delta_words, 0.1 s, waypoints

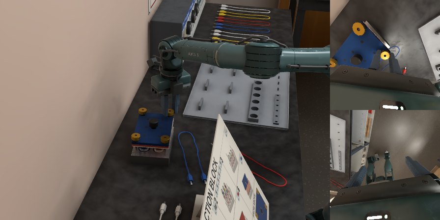R 780 562 1644, 0 100 0, 94 0 35, 110. L 29 789 1283, 0 100 0, 87 0 49, 24. Base. Camera 889, 1 52 85, 100 -2 0

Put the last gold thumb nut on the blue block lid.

R right 0 L right 1 cw 40 close 5 B500500500
